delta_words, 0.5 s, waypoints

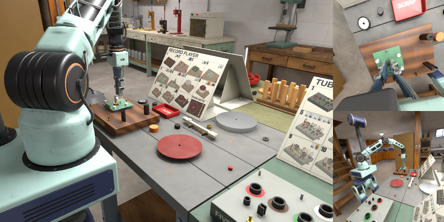R -216 370 1076, -1 100 0, 61 0 -79, 12. Base. Camera 487, 0 40 92, 100 0 0

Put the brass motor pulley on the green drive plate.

R down 27 close 12 B500500500
